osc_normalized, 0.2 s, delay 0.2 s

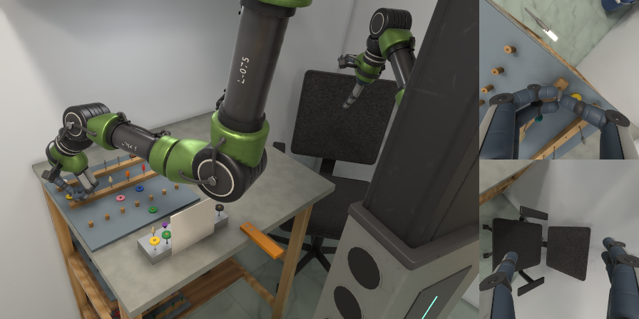R 430 -310 260, 73 -20 -65, 61 -23 76, 126, tips 0 -75 146, 12 74 147, -12 74 147. L 437 490 39, 1 1 -100, 64 77 1, 1, tips 0 9 130, 12 -10 131, -12 -7 130. Base. Camera -324 471 629, 72 -42 -55, -45 -89 9

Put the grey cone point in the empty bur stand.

[0.000, 0.000, 0.000, 0.000, 0.000, 0.000, -1.00, 0.000, 0.000, 0.000, 0.000, 0.000, 0.000, 0.000, 0.000, 0.000, 0.000, -0.083, 0.153, 0.000, 0.001, -0.041, 0.99, 0.000, 0.000, 0.000, 0.000, 0.000, 0.000, 0.000, 0.000, 0.000, 0.000, 0.000, 0.000]
